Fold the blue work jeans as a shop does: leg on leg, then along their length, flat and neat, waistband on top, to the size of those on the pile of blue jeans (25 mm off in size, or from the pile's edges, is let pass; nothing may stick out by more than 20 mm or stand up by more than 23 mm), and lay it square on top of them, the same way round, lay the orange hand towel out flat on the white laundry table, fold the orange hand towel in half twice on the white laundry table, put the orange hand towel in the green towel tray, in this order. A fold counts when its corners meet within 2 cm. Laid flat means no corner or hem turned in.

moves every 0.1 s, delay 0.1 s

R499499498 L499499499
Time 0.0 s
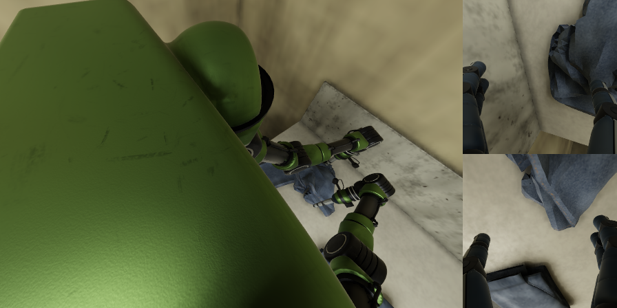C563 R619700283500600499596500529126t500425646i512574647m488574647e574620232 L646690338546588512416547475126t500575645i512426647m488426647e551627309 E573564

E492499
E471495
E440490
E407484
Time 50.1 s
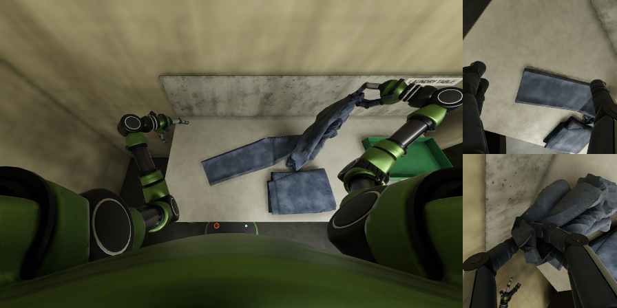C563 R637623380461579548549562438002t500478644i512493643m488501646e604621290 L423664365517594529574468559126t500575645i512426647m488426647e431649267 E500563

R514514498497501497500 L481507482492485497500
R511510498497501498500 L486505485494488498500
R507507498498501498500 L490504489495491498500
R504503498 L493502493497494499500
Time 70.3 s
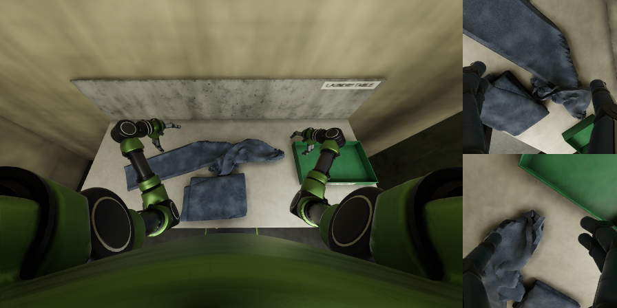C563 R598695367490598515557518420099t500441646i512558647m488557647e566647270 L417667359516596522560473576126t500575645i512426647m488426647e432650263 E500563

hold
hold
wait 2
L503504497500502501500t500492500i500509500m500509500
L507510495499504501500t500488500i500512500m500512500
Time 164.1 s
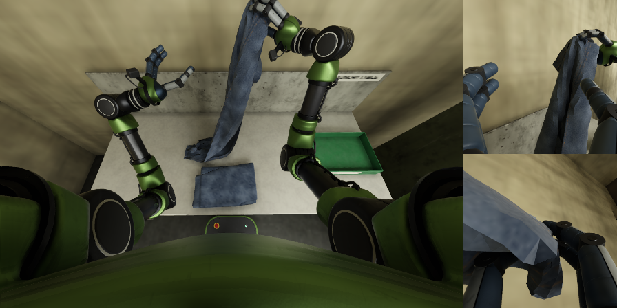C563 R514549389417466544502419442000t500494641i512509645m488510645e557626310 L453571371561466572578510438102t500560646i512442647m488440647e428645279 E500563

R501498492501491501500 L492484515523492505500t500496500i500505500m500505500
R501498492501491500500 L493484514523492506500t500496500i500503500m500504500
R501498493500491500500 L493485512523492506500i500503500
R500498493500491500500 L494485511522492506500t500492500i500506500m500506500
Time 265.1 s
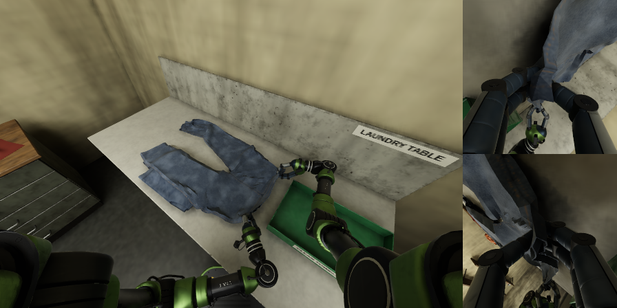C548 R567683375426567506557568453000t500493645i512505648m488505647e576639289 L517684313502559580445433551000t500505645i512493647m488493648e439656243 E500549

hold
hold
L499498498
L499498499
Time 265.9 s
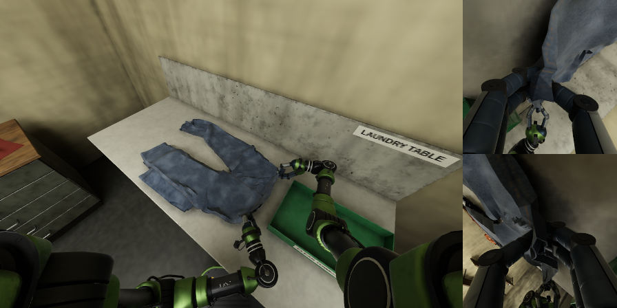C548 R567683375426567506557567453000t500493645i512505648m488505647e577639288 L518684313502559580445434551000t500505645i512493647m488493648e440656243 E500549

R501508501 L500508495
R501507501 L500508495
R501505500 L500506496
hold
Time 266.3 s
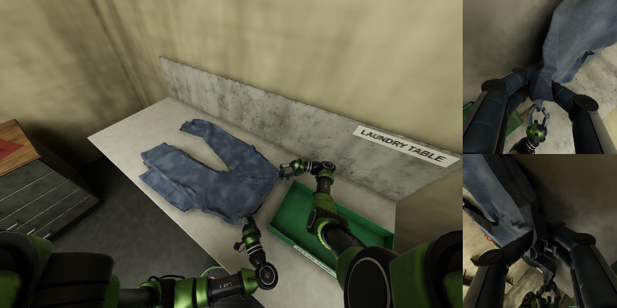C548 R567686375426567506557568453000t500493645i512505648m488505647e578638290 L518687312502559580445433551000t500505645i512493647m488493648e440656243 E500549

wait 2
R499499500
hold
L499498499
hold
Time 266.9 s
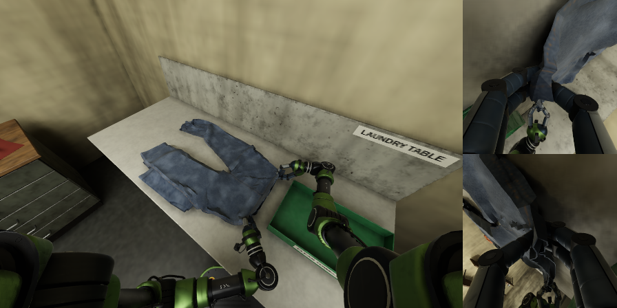C548 R567687375426567506557567453000t500493645i512505648m488505647e578637290 L518688311502559580445434551000t500505645i512493647m488493648e440656243 E500549

hold
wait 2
Rt500521488i500481489m500484491 L499501499t500479487i500519490m500519490
Rt500506495i500497495m500499496 Lt500495495i500504495m500504495
Rt500487500i500515499m500515500 Lt500515500i500487499m500487499
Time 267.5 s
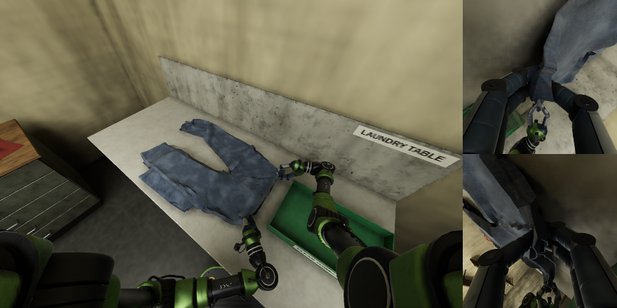C548 R567687375426567506557567453000t500493645i512505648m488505647e578637290 L518687311502559580445434551000t500505645i512493647m488493648e440656243 E500549

Rt500480501i500521499m500520500 Lt500522501i500481500m500481500
Rt500477502i500522500m500521501 Lt500524501i500480500m500480500
Rt500487501i500513500m500512500 Lt500514501i500488500m500488500
Rt500496500i500504500m500504500 Lt500504500i500496500m500496500
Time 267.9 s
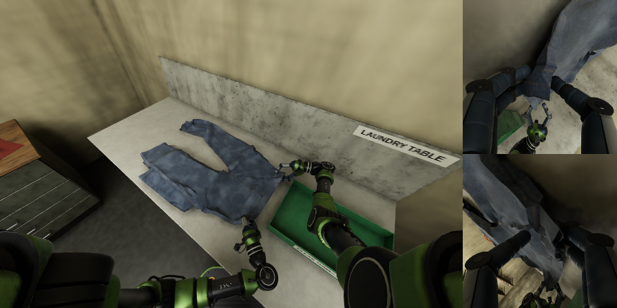C548 R567687375426567506557567453029t500476645i512522646m488522646e578637290 L518688311502559580445433551029t500523645i512478647m488477647e440656243 E500549

Rt500501500
Lm500501500
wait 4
L499499500
L500499501
hold
hold
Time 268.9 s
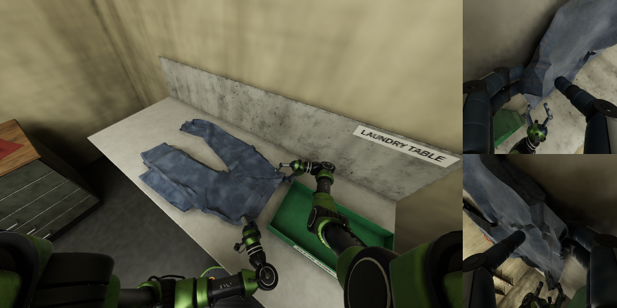C548 R567687375426567506557567453037t500473645i512526646m488527646e578637290 L518688312502559580445433551037t500527645i512474647m488473647e440656243 E500549

hold
hold
R501498500 L498500496
R503498502 L498500492
R506497505 L497500487
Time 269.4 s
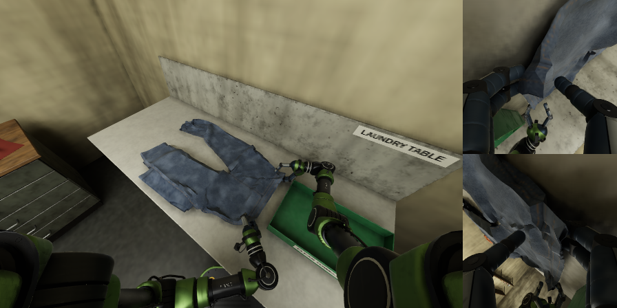C548 R568687376426567506557567453037t500473645i512526646m488527646e578637291 L518688311502559580445433551037t500527645i512474647m488473647e440656243 E500549

R509496507 L497499483
R512495510 L497498479
R515494512 L497496476
R517494514 L497496473
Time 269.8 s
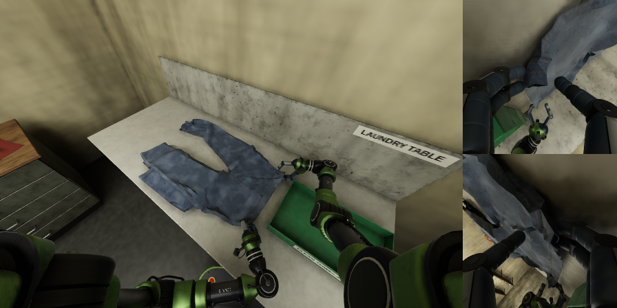C548 R571686378426567506557568453037t500473645i512526646m488527646e581634294 L517687306502559580445433551037t500527645i512474647m488473647e439656243 E500549

R517492514 L497495473
R515488512 L497492475
R512484510 L497487479
R507479505 L497480485
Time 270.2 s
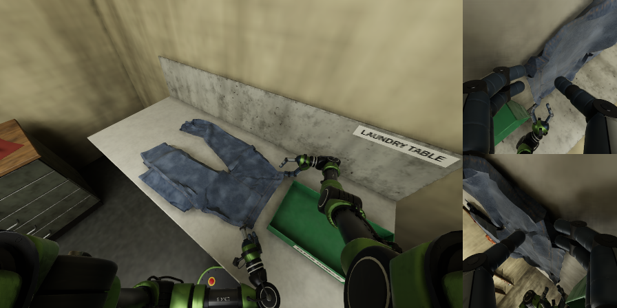C548 R577683383426567506557568453037t500473645i512526646m488527646e586624302 L516686298502559581445433551037t500527645i512474647m488473647e437656243 E500549

R503475501 L497476490
R499473498 L498473493
R498472498 L497472494
R498472498 L497471495
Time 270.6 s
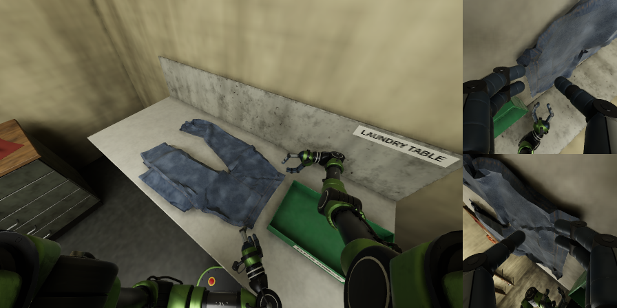C548 R578676384426567506557567453037t500473645i512526646m488527646e586625301 L516678294502560580445434551037t500527645i512474647m488473647e436656243 E500549

R498472498 L497471496
R498472498 L497472496
R498472498 L497472496
R498475498 L496475496
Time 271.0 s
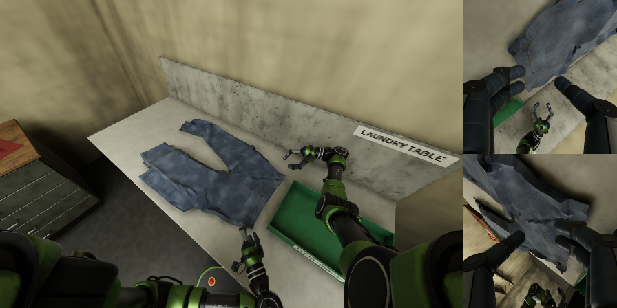C548 R578667384426567506557567453037t500473645i512526646m488527646e585629298 L515669293502560580445434551037t500527645i512474647m488473647e436656243 E500549

R498478498 L496478497
R498483498 L497483497
R498487498 L498487498
R498492498 L498492498
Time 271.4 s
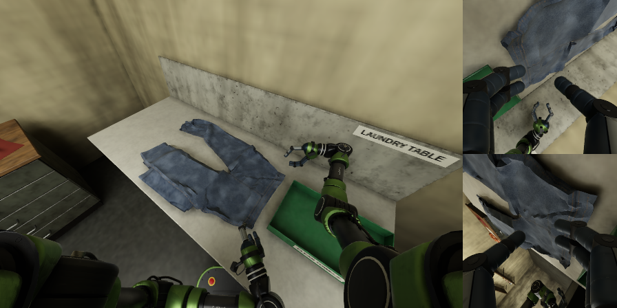C548 R578661383426567506557567453037t500473645i512526646m488527646e584630297 L514662293502560580445434551037t500527645i512474647m488473647e436656243 E500549

L499495499
hold
hold
hold
R499498499
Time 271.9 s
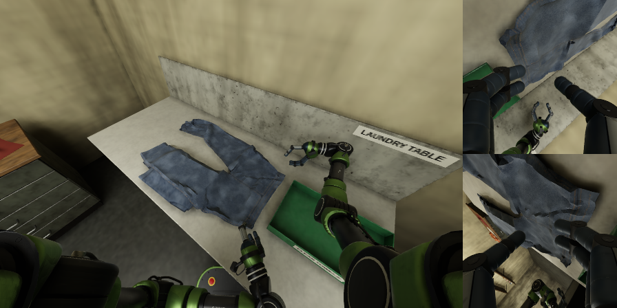C548 R577659383426567506557567453037t500473645i512526646m488527646e584630297 L514661292502559580445434551037t500527645i512474647m488473647e437656243 E500549

R499494499e501495501 L499496499e500496500
R499488499e501488501 L499489499e500489500
R499479499e500479501 L499480499e500481500
R499471499e500474501 L499471499e501475500
R499465499e500472501 L499466499e501473500
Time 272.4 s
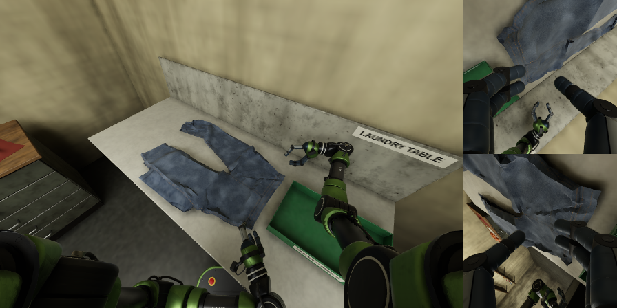C548 R577659383426567506557567453037t500473645i512526646m488527646e584630297 L514660292502559580445433551037t500527645i512474647m488473647e437656243 E500549

R499467499e500472501 L499467499e501473500
R499470499e500472501 L499471499e501473500
R499471499e500472501 L499472499e500473500
R499472499e500472501 L499473499e500473500
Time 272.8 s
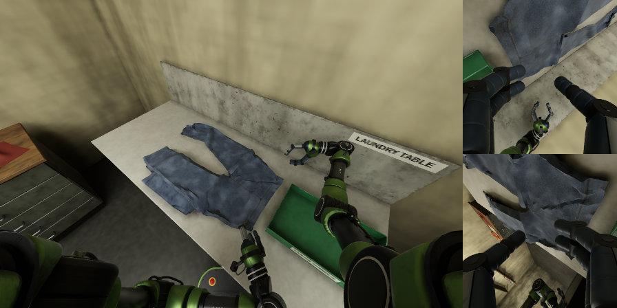C548 R577658383426567506557567453037t500473645i512526646m488527646e584630297 L514659293502559580445434551037t500527645i512474647m488473647e437656243 E500549

R499473499e500472501 L499473499e500473500
R499473498e500472501 L499473499e500473500
R499474498e500472501 L499474499e499472500
R499478498e500471501 L499479499e498472500
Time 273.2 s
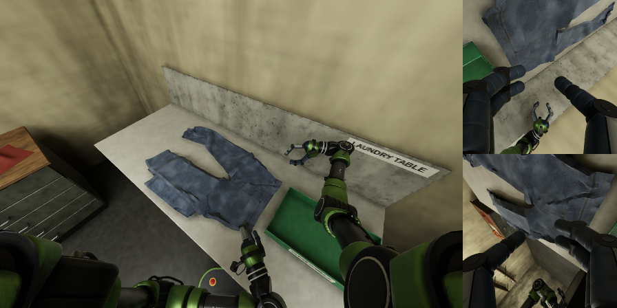C548 R577658383426567506557567453037t500473645i512526646m488527646e584630297 L514659292502559580445434551037t500527645i512474647m488473647e437656243 E500549

R499486499 L498487499
hold
hold
L499498499
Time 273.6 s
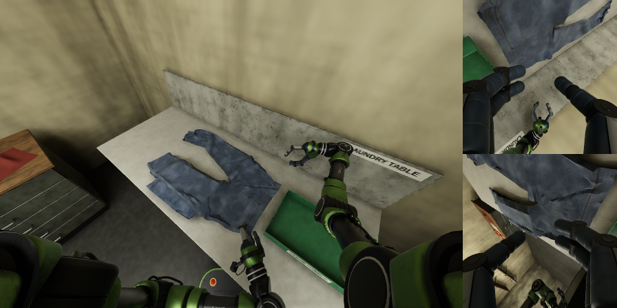C548 R577660383426567506557568453037t500473645i512526646m488527646e584630297 L514661293502559580445433551037t500527645i512474647m488473647e436656243 E500549

hold
hold
hold
R498497498500502501500t500493500i500507500m500507500 L499499501500500498500t500507500i500493500m500494500
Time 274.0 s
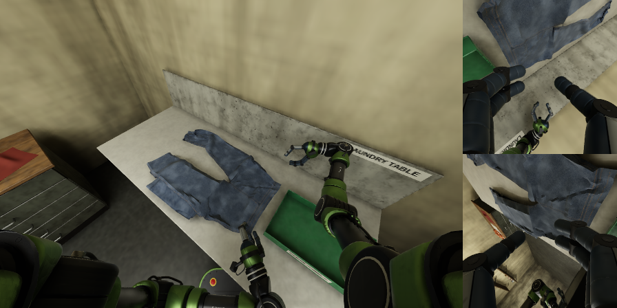C548 R577659383426567506557567453037t500473645i512526646m488527646e584630297 L514660292502559580445434551037t500527645i512474647m488473647e436656243 E500549

R498496497500505503500t500484500i500515500m500515500 L499499503499499496500t500515500i500485500m500485500
R498495496499508506500t500477500i500523500m500523500 L497500507498498493500t500523500i500477500m500477500
R499494496498510509500t500479500i500521500m500521500 L496501511497498490500t500521500i500478500m500478500
R499492495496513512500 L496501514497497487500
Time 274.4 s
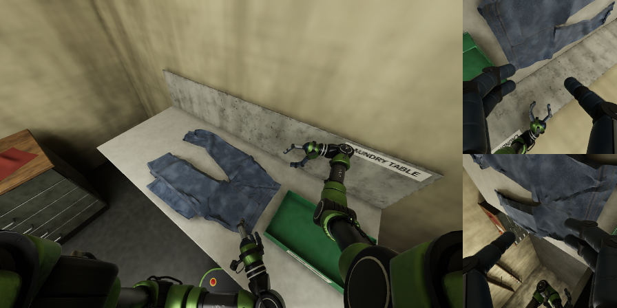C548 R577658383424564510552569450070t500456646i512543647m488543647e583632294 L514661294504560580441437551070t500544646i512458647m488457647e436656243 E500549

R499491494495514515500i500507500 L495501517496496484500
R498491493493515517500 L495500517496496483500
R498491493493515519500 L494500518496495483500
R498492493492514519500 L495500518497495484500
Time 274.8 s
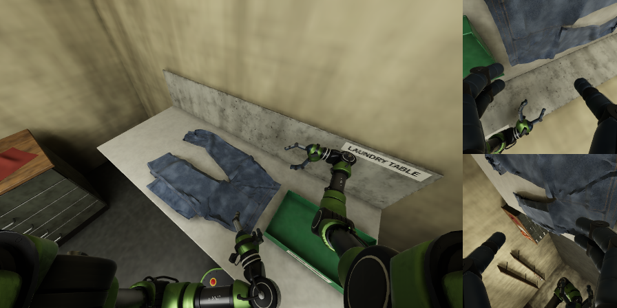C548 R577656382416552519531573439089t500446646i512552647m488552647e581638288 L513661300512563577430451551090t500554646i512447647m488447647e434656243 E500549

R499492494492513520500 L495500518497495484500
R499492494492512520500 L495500517497494484500
R499492494492511521500 L495500517497494484500
R499492494493510521500 L495500517497494484500
